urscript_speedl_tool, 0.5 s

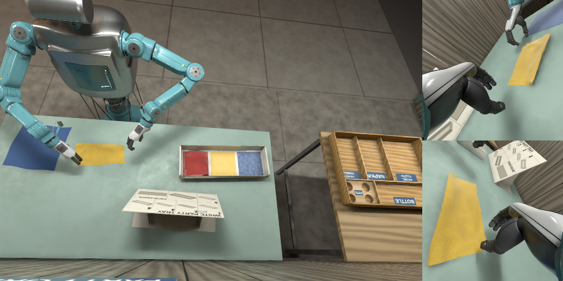R -562 1220 431, 0 100 -1, 80 -1 -60, 40, tips 15 19 125, 21 75 125, 4 75 125. L -255 1164 505, -12 98 -17, 56 21 80, 45, tips 15 -16 124, 21 -77 126, 4 -77 126. Base. Camera 2076, 11 90 42, 99 -13 0

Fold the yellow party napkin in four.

speedl(in_tool([0.088, 0.057, -0.032, -0.01, 0.01, -0.59]), a=5) # right
rq_move(136) # right
set_thumb([0.000, 0.000, 0.000]) # right
set_index([0.000, 0.000, 0.000]) # right
set_middle([0.000, 0.000, 0.000]) # right
speedl(in_tool([0.000, 0.000, 0.000, 0.00, 0.00, 0.00]), a=5) # left
rq_move(134) # left
set_thumb([0.000, 0.000, 0.000]) # left
set_index([0.000, 0.000, 0.000]) # left
set_middle([0.000, 0.000, 0.000]) # left
set_base([0.000, 0.000, 0.000])
